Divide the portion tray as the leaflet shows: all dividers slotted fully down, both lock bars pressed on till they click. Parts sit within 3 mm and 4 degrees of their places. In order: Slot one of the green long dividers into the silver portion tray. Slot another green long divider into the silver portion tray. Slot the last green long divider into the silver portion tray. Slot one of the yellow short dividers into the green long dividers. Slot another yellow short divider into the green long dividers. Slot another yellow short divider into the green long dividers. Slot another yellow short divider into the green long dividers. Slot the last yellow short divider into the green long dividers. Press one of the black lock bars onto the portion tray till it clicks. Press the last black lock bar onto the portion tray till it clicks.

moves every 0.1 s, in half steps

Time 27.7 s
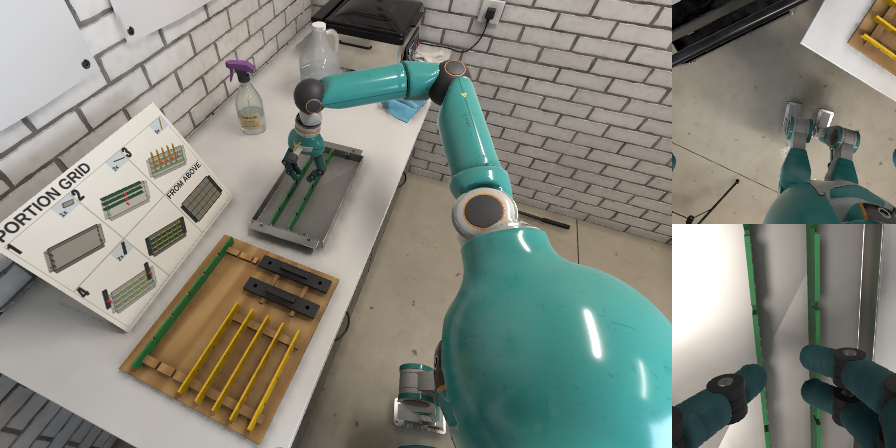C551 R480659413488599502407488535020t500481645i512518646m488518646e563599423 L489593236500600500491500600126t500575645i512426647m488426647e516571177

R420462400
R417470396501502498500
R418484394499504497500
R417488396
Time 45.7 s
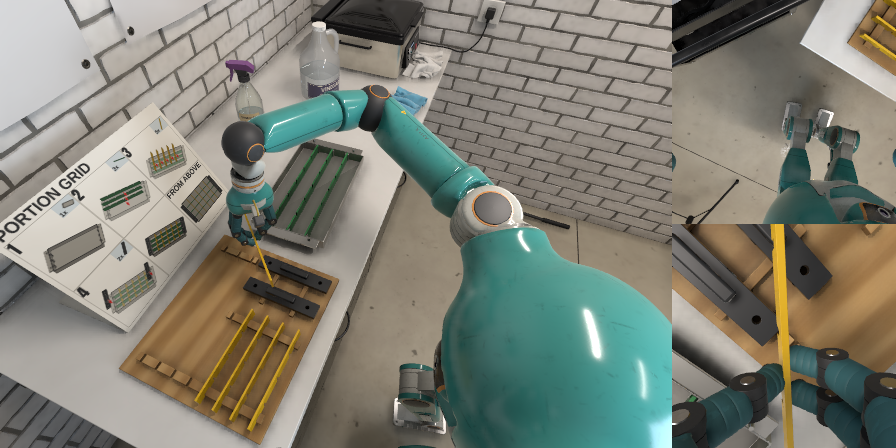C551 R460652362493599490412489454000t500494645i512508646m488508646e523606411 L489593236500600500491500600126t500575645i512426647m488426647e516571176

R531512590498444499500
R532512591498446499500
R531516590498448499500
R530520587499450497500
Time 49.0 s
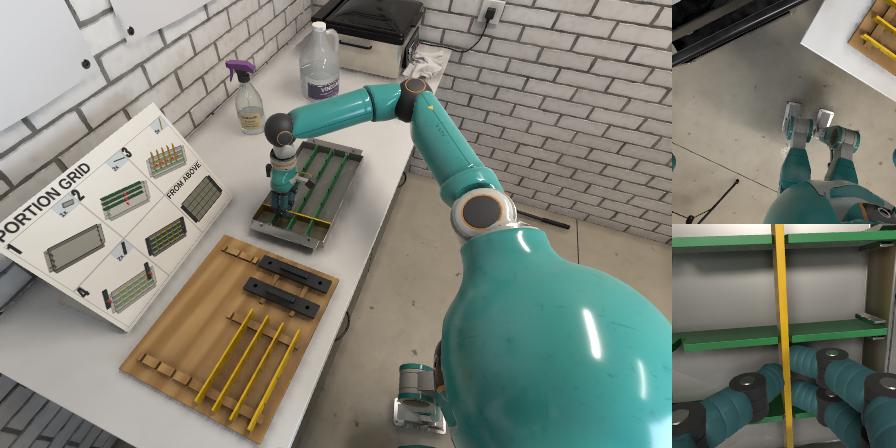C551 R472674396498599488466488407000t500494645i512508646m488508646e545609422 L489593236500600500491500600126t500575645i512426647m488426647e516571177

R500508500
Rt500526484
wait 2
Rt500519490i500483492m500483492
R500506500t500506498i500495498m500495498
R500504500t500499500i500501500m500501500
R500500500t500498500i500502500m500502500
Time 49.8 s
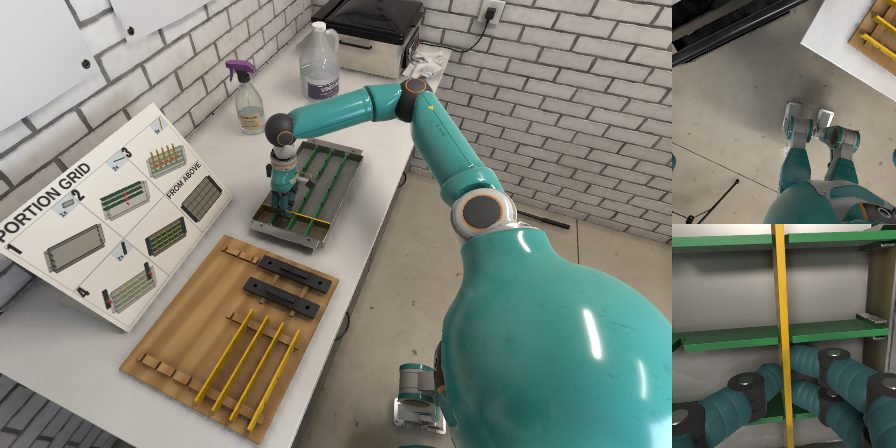C551 R472674396498599488466488407001t500492645i512510646m488510646e545609422 L489593236500600500491500600126t500575645i512426647m488426647e516571176

R500484496t500497500i500503500m500503500
R498464487500498500500t500495500i500504500m500504500
R492444470502486501500t500490500i500507500m500507500
R485436447502472501500t500490499
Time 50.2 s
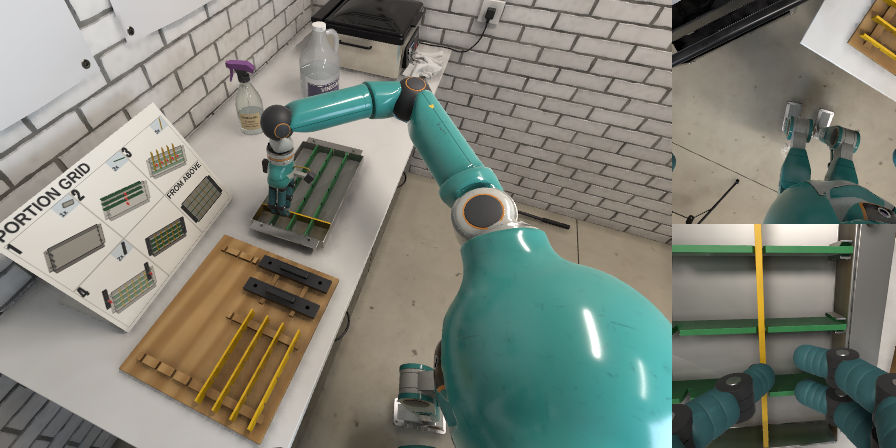C551 R470665392498599489473488404014t500484645i512515646m488515646e544608421 L489593236500600500491500600126t500575645i512426647m488426647e516571177

R476440419501462498500t500494500
R470450394501456498500t500499500e420504467
R466462380500452500500e410504456
R466472376500448500500e410506447
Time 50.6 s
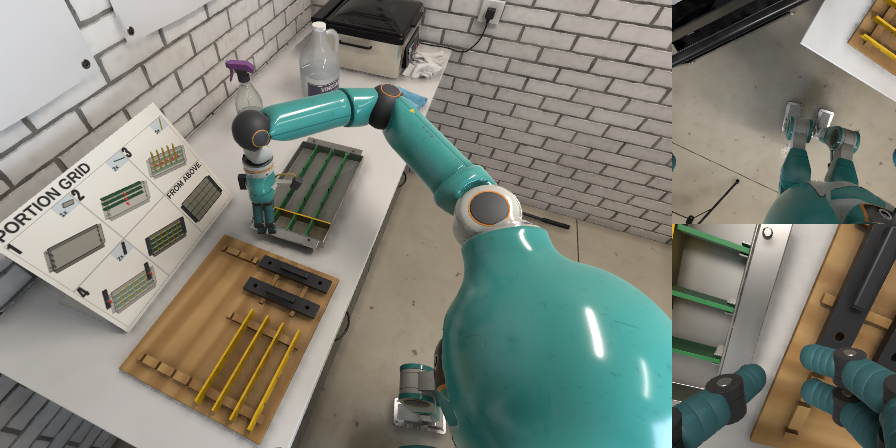C551 R464655368502599489507489401020t500481645i512518646m488518646e529608415 L489593236500600500491500600126t500575645i512426647m488426647e516570176

R466484376500446500500e407508438
R466488376502444501500e410506428
R465488375501442503500e415504420
R464490376500442500500e418502407
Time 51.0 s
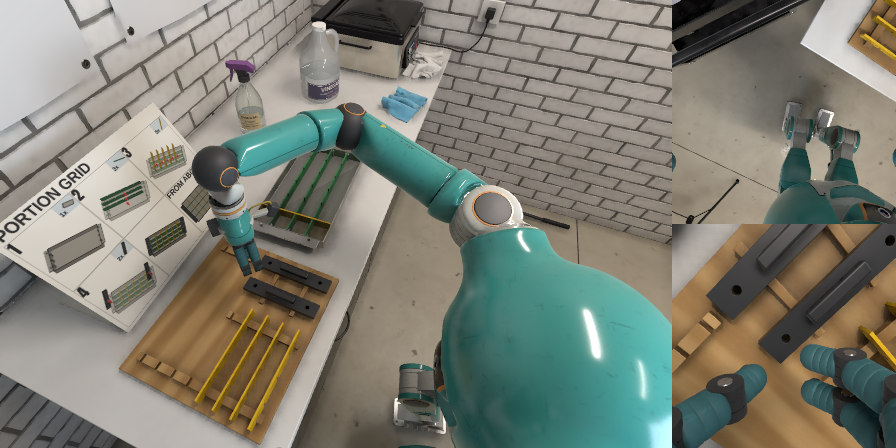C551 R457652341506599492548490413020t500481645i512518646m488518646e509610399 L489593236500600500491500600126t500575645i512426647m488426647e516571177

R464494376500444500500e426502401
R466498376499446502500e433502393
R469504380501450503500e444502390
R468508384501452503500e457496391
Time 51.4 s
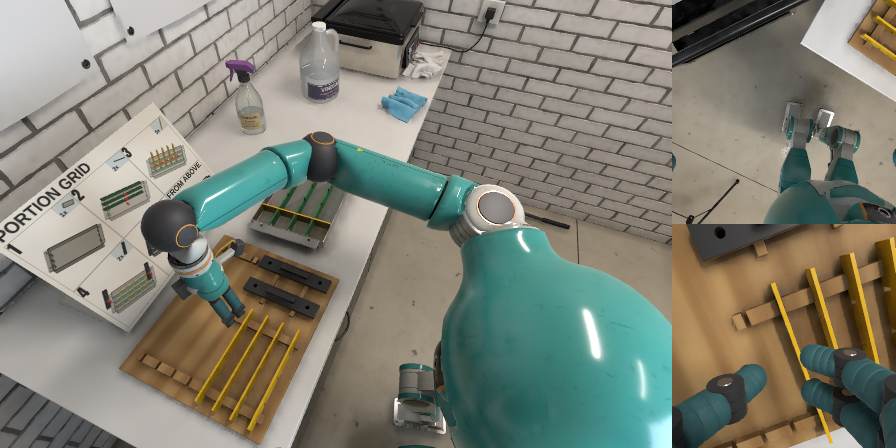C551 R450652314508600495579491439020t500481645i512518646m488518646e494610375 L489593236500600500491500600126t500575645i512426647m488426647e516571177

R473518403499456502500
R479526425499464502500
R486532452499476502500
R495530474499486502500
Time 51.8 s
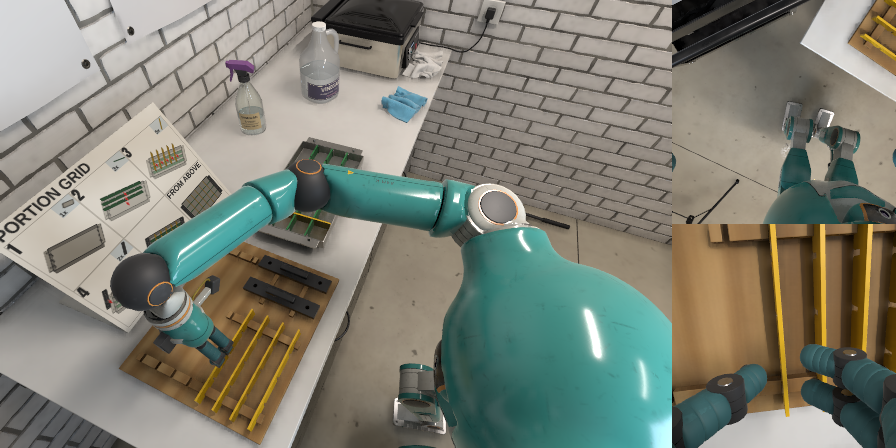C551 R446658300509600497591490459020t500481645i512518646m488518646e489612358 L489593236500600500491500600126t500575645i512426647m488426647e516571176

R499520490
hold
hold
R499500502
R500502500
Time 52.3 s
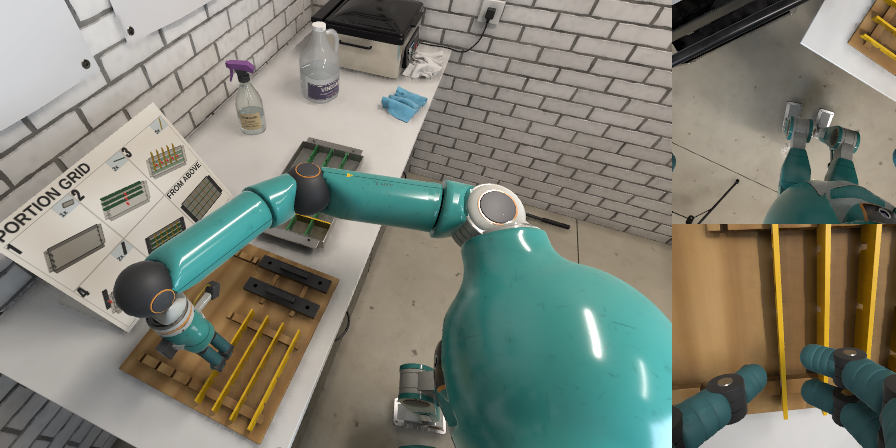C551 R446660299509600497591491461020t500481645i512518646m488518646e489613357 L489593236500600500491500600126t500575645i512426647m488426647e516571176

R502512501
R503522502
R503536502
R504544500
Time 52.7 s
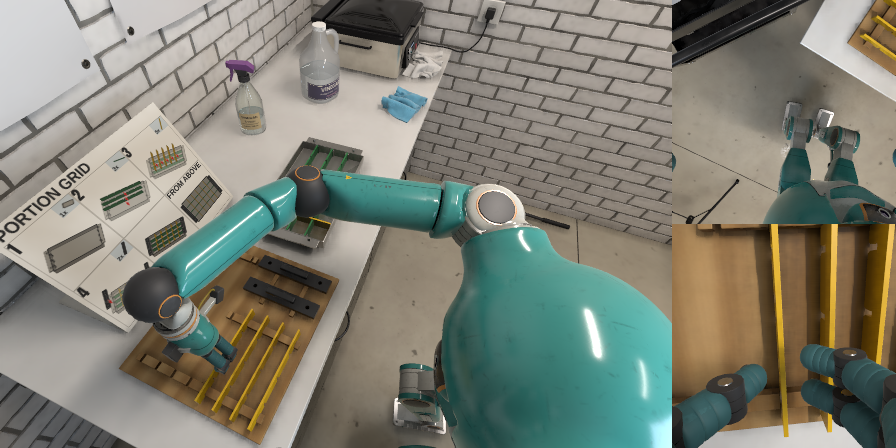C551 R447666299509600497591491461020t500481645i512518646m488518646e489616358 L489593236500600500491500600126t500575645i512426647m488426647e516571176

R503542499
R502534501500502500500
R500526500
R500518500
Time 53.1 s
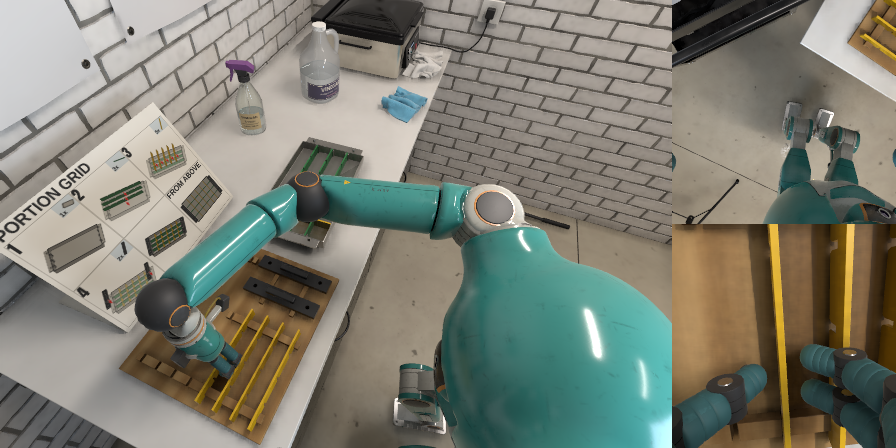C551 R447672299509600497591491460020t500481645i512518646m488518646e489620359 L489593236500600500491500600126t500575645i512426647m488426647e516571176

R500510500
hold
R500500500
hold
Rt500504500i500496500m500496500
Ri500495500
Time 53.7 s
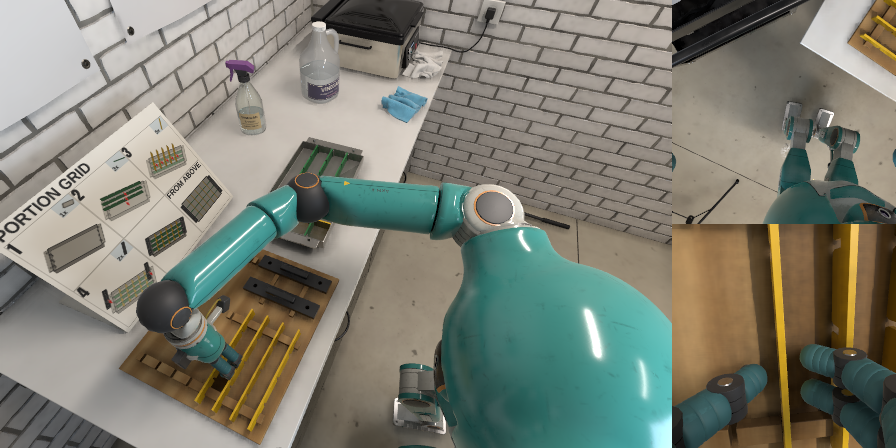C551 R447673299509600497591491460018t500482645i512517646m488517646e489621359 L489593236500600500491500600126t500575645i512426647m488426647e516571176

Rt500504500m500496500
Rt500504500i500495500m500496500
Rt500504500i500495500m500496500
Rt500504500i500495500m500496500
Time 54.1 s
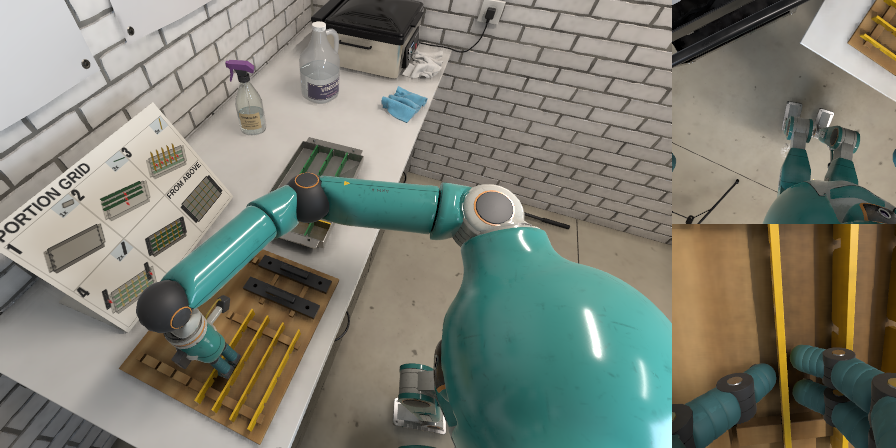C551 R447673299508600497591491460008t500487645i512511647m488512646e489621359 L489593236500600500491500600126t500575645i512426647m488426647e516571176

Rt500504500i500495500m500495500
Rt500504500i500495500m500495500
R500498500t500500501i500499500m500495500
R500488500t500505498i500496498m500497499
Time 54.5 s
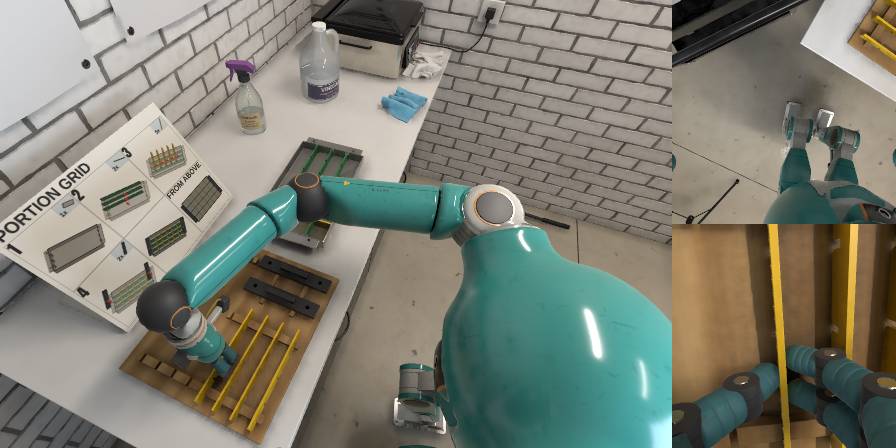C551 R447673299508600497591491460002t500489646i512508647m488508647e489621359 L489593236500600500491500600126t500575645i512426647m488426647e516571176

R500476500t500517491i500487493m500489494
R500462500t500527484i500480490m500482490e502474501
R500452500t500528482i500478488m500479488
R500458500i500478488
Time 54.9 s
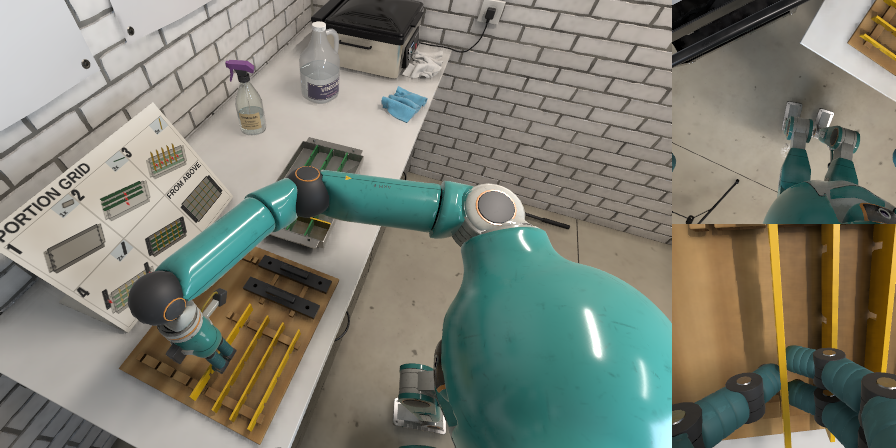C551 R447665299508600497591491460000t500492645i512507646m488507646e489616359 L489593236500600500491500600126t500575645i512426647m488426647e516571176

R500472500
R499484502
R500494500
hold
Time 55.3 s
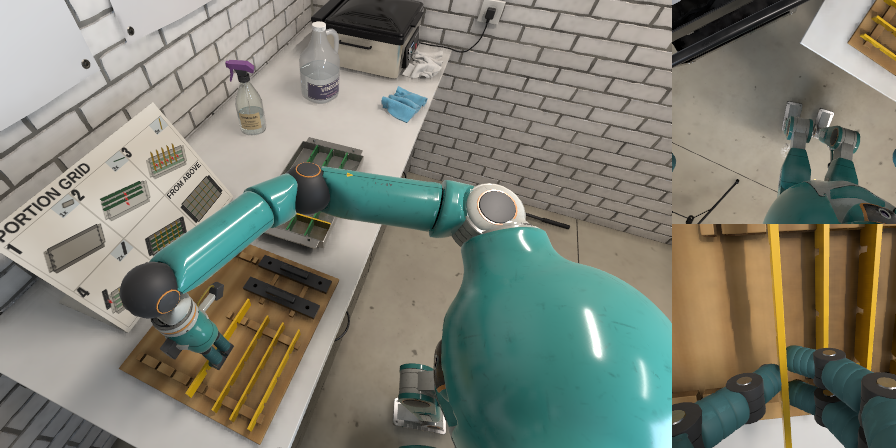C551 R447661299508600497591491460000t500492644i512507646m488507646e489614358 L489593236500600500491500600126t500575645i512426647m488426647e516571176

hold
hold
R505488515
R510476534500502500500
R515474562500514500500
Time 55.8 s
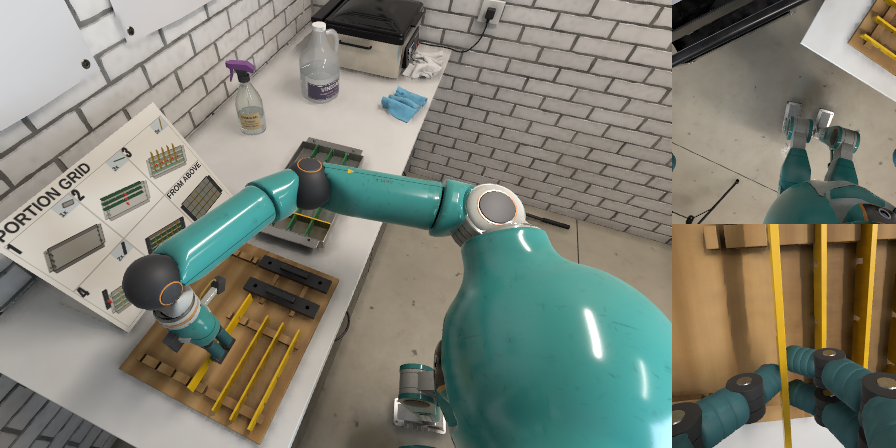C551 R448659303508600497591491459000t500492644i512507646m488507646e490613362 L489593236500600500491500600126t500575645i512426647m488426647e516571176

R522478585501528498500
R529482608501538498500e540486605
R536484624501542498500
R537486631503548499500
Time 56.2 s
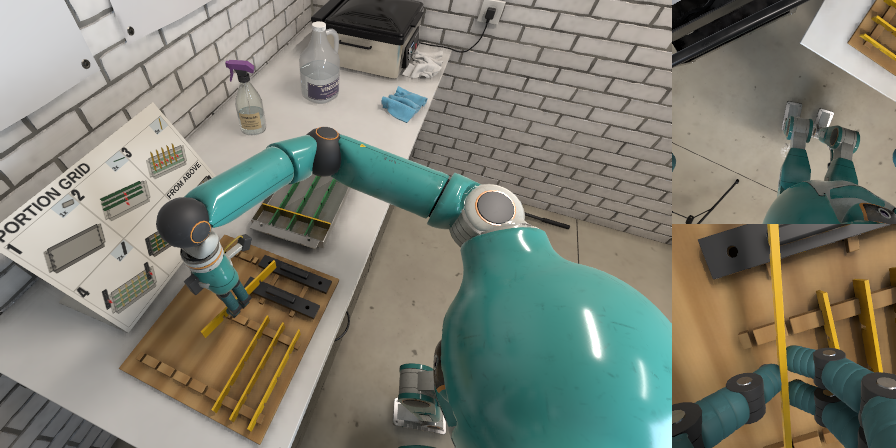C551 R454654325507600495577491437000t500492644i512507646m488507646e498611383 L489593236500600500491500600126t500575645i512426647m488426647e516571176

R535488630504552498500
R535490630502554497500
R535492630502556497500e581488583
R535492630502558497500e585484573
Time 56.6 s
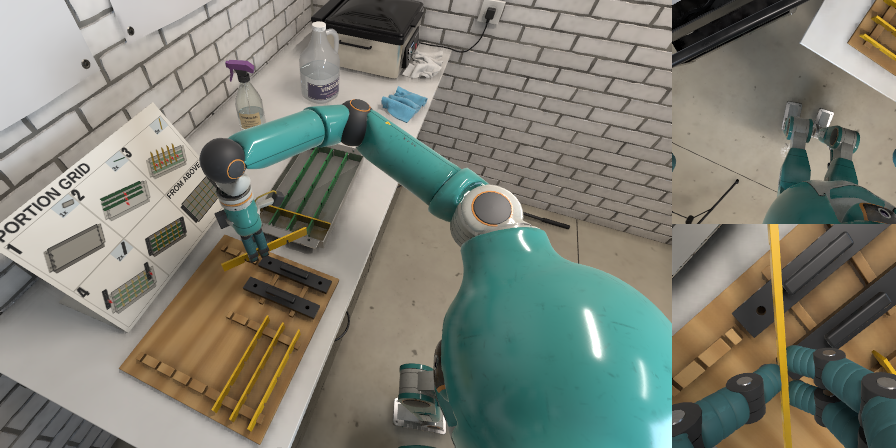C551 R461652354506600494545492411000t500492644i512507646m488507646e514609404 L489593236500600500491500600126t500575645i512426647m488426647e516571176

R536494628502556497500e586482562
R538502629502556497500e590484555
R541506628500554496500
R540518626500552496500
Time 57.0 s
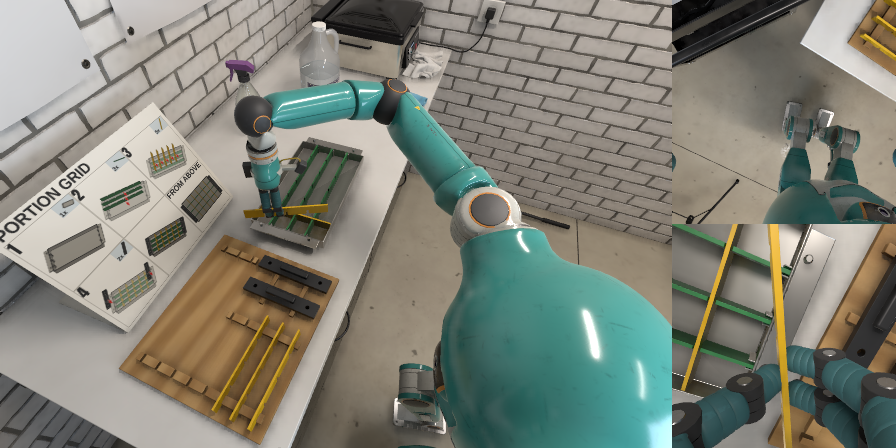C551 R470652382506599492504492400000t500492644i512507646m488507646e534606417 L489593236500600500491500600126t500575645i512426647m488426647e516571177

R537526619502548497500
R528530598502542497500
R523536576501538498500
R514538548501526498500
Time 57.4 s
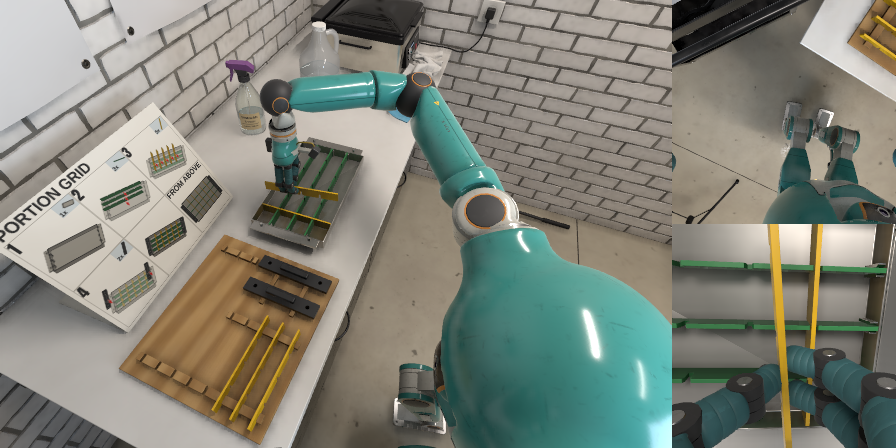C551 R476659404505599490471492405000t500492644i512507646m488507646e547605422 L489593236500600500491500600126t500575645i512426647m488426647e516571177

R508536526500512500500
R502522508502504501500
hold
R500500500t500526484m500478488
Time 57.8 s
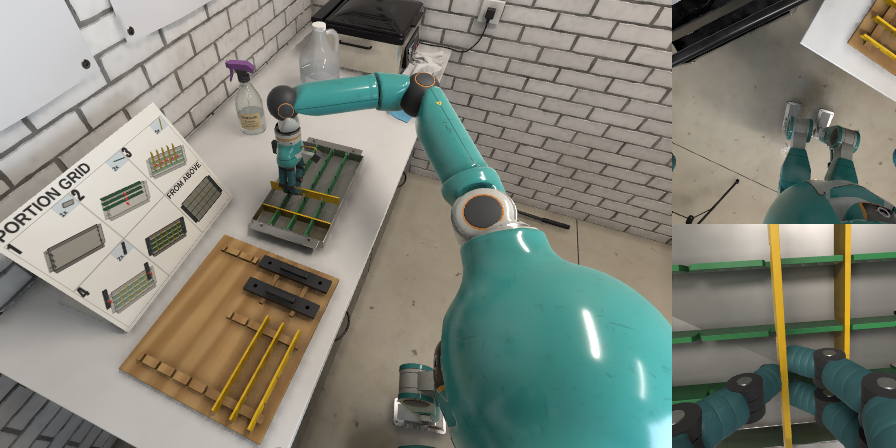C551 R477664407505599491465493407000t500492644i512507646m488507646e549605422 L489593236500600500491500600126t500575645i512426647m488426647e516571177

hold
hold
R499504502498500499500
R500506504
R499508506
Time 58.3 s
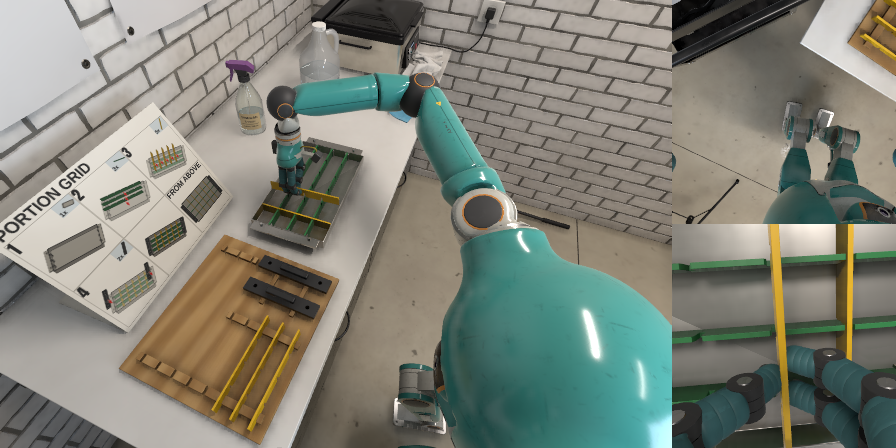C551 R477665408505599490465492407000t500492644i512507646m488507646e549606422 L489593236500600500491500600126t500575645i512426647m488426647e516571177

R500510504
R501512503
R500512500
R500512500
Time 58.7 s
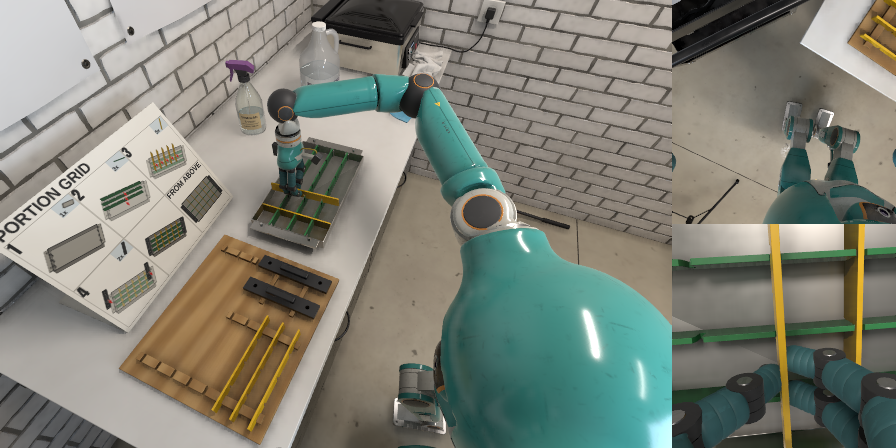C551 R477667409505599490465492407000t500492644i512507646m488507646e549606422 L489593236500600500491500600126t500575645i512426647m488426647e516571177

R500512500
R497508501
R495506501
R495508501
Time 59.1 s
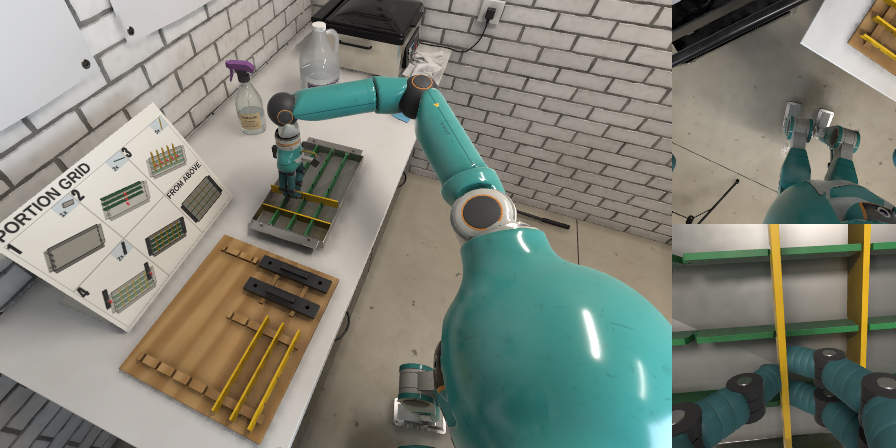C551 R476669409505599490465492407000t500492644i512507646m488507646e548607422 L489593236500600500491500600126t500575645i512426647m488426647e516571177

R497510501501500503500
R500510500
R500512500501500505500
R500512500
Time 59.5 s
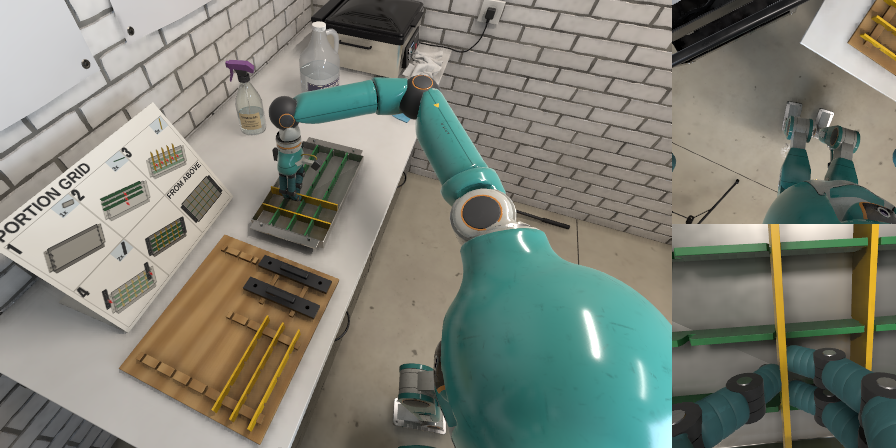C551 R476672409503600491465492407000t500492644i512507646m488507646e549607423 L489593236500600500491500600126t500575645i512426647m488426647e516571177

R500510500502500504500
R501512498502500504500
R503512499500500504500
R502510501501500503500
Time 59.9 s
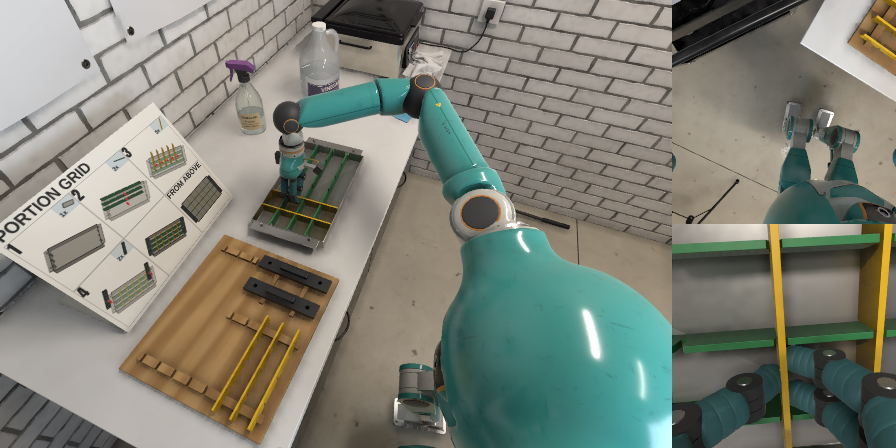C551 R477674409500600492465492407000t500492644i512507646m488507646e551607423 L489593236500600500491500600126t500575645i512426647m488426647e516571177

R500510500
R500510500
hold
hold
R500508500t500515493i500487494m500487494
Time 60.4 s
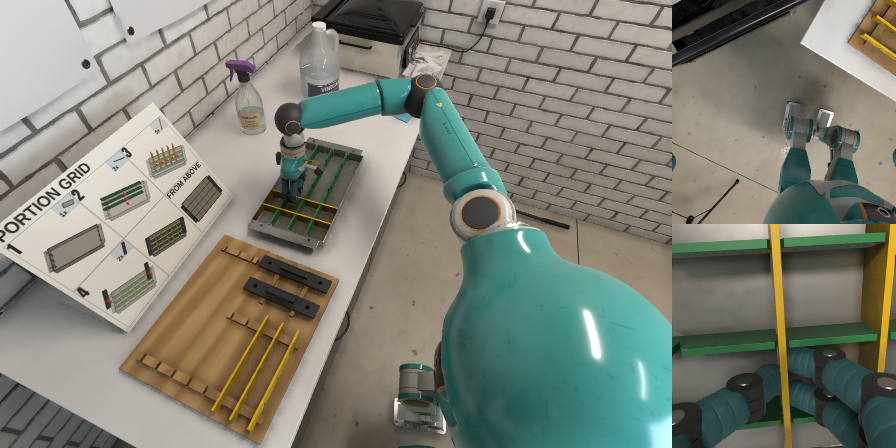C551 R477675409499600492465492407000t500492644i512507646m488507646e551607423 L490593236500600500491500600126t500575645i512426647m488426647e516571177

R500506500t500501500i500499500m500499500
R500504500t500499500i500501500m500501500
R500500500t500498500i500502500m500502500
R499484497t500497500i500503500m500503500
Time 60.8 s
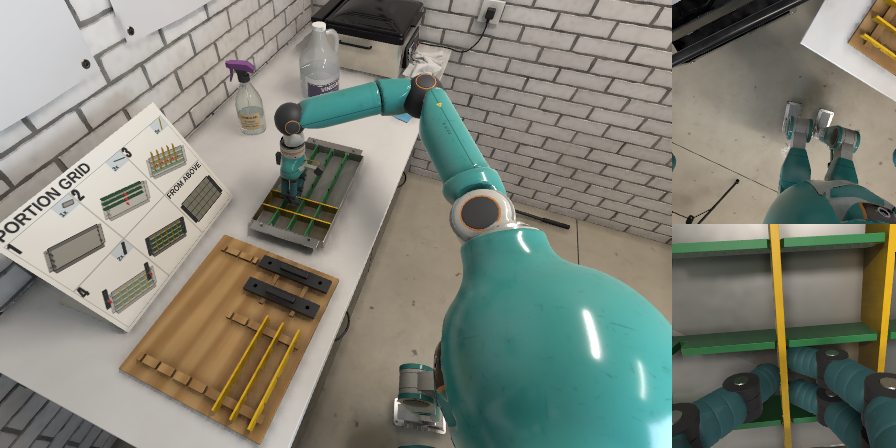C551 R477674409499600492465493407002t500490645i512509646m488509646e551607423 L489593236500600500491500600126t500575645i512426647m488426647e516571177

R497462489t500493500i500508500m500508500
R493446468499490502500t500491500i500509500m500508500
R491440444500478500500i500507500e481488493
R485442415500468500500t500497500
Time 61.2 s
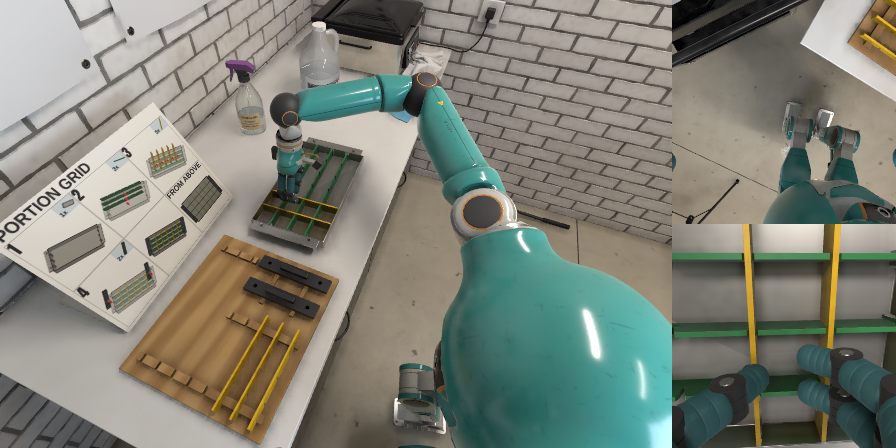C551 R475664402499600492473492404018t500481645i512517646m488516646e549605422 L489593236500600500491500600126t500575645i512426647m488426647e516571177

R480452393500462500500m500502500
R477464382498458499500
R475472376498454499500
R476480375500452500500e419510464
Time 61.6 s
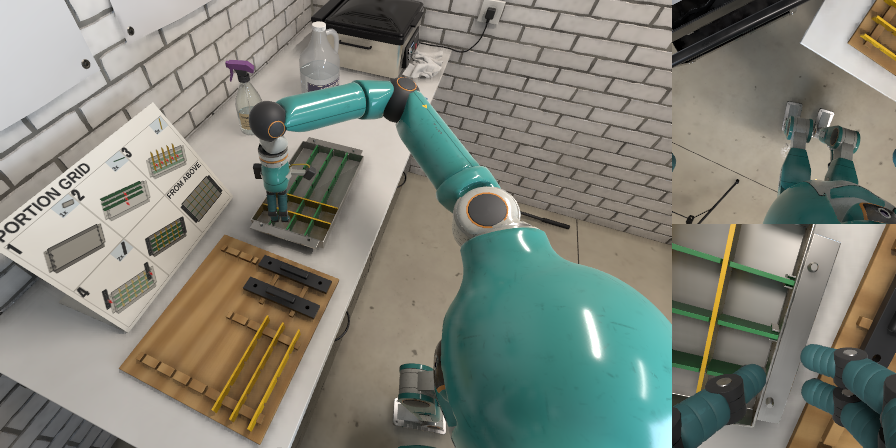C551 R471655377502600492504492400021t500480645i512518646m488518646e535607418 L489593236500600500491500600126t500575645i512426647m488426647e516571176

R477486373500450500500e415508455
R476490375497448501500e412508444
R475496376498448499500e413512435
R475496376498448499500e415508427
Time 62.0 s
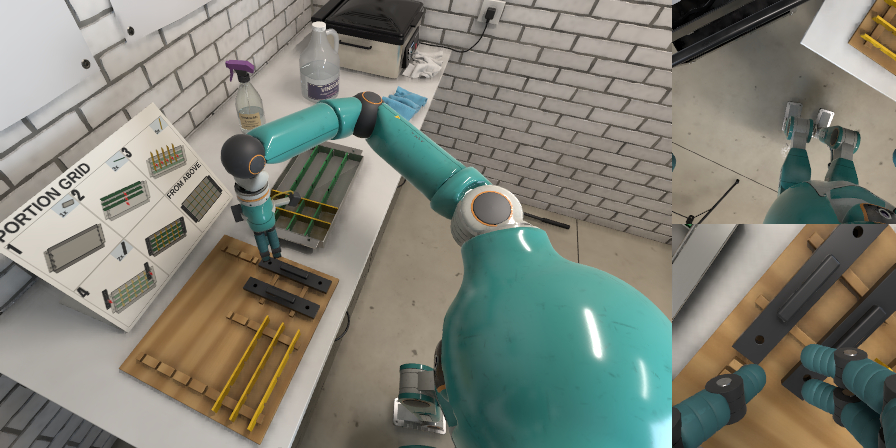C551 R466653349505600493542492410021t500481645i512518646m488518646e515609405 L489593236500600500491501600126t500575645i512426647m488426647e516571176

R474494378497448501500e422504419
R473494377499450502500e423506406
R472498374500452500500e432502399
R473504377498454499500
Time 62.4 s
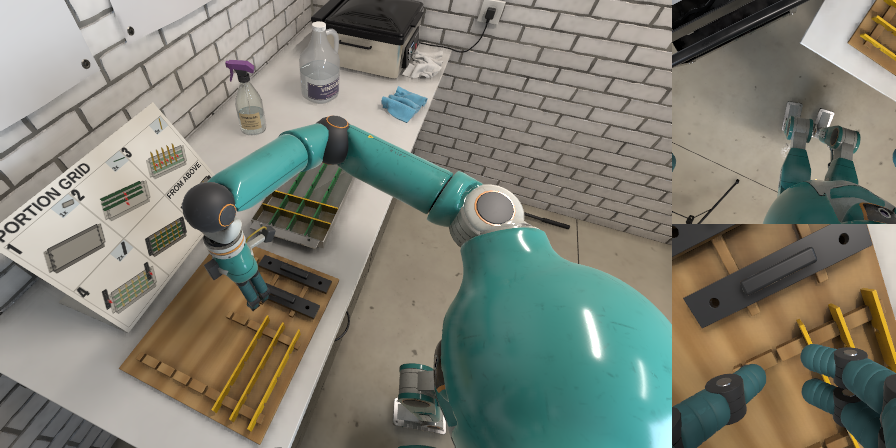C551 R461652322508600495573491432021t500481645i512518646m488518646e499610384 L489593236500600500491500600126t500575645i512426647m488426647e516571176

R474508383497458501500
R480516400499462502500
R483520423499468502500
R489526452499480502500
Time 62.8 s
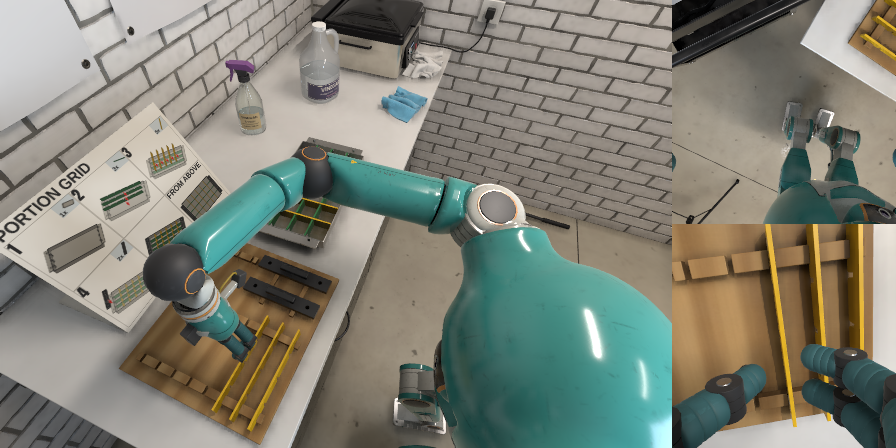C551 R456655300509600497589490456021t500481645i512518646m488518646e490611364 L489593236500600500491500600126t500575645i512426647m488426647e516571176

R494530471499490502500
R498520487
R499506497
hold
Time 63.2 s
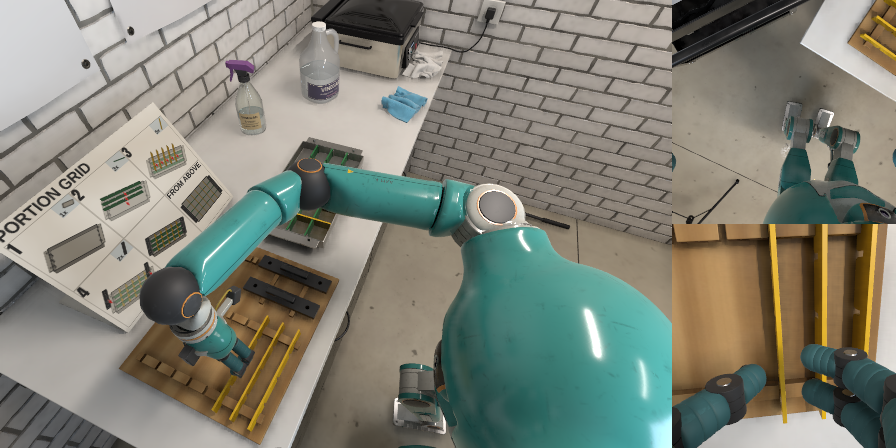C551 R455659296509600497591491460021t500481645i512518646m488518646e490614360 L489593236500600500491500600126t500575645i512426647m488426647e516571176

hold
R501512498
R500526496
R500538496500498500500e498514499
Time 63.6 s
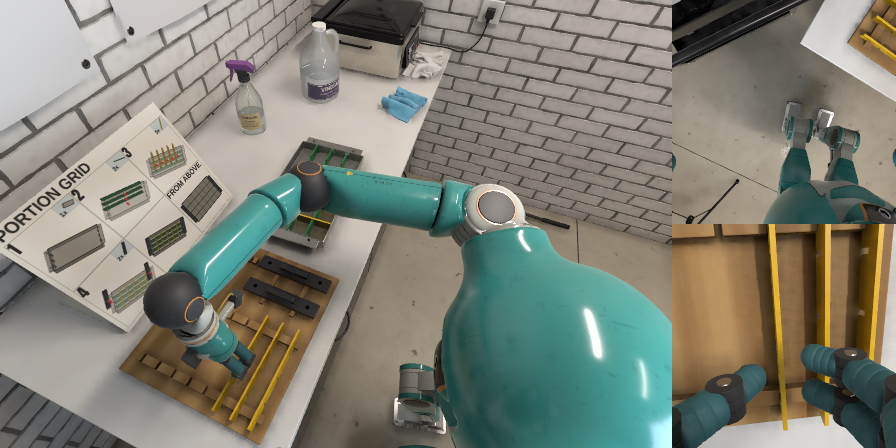C551 R455663296509600497591491460021t500481645i512518646m488518646e490615360 L489593236500600500491500600126t500575645i512426647m488426647e516571176

R500546496e498516499
R502544497
R502536497
R500528500
